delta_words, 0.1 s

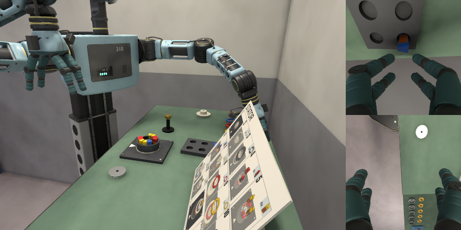R -301 131 562, 0 100 0, 96 0 -27, 112, tips 19 -66 131, 19 66 131, -19 66 131, -19 -66 131. L 338 368 756, 38 91 -13, 32 0 95, 27, tips 19 22 131, 19 -22 131, -19 -22 131, -19 22 131. Base. Camera 451, 0 35 94, 100 0 0

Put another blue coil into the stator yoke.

R right 0t500500500i500500500m500500500r500500500 L down 6 close 1t500500500i500500500m500501501r500500500 B500500500
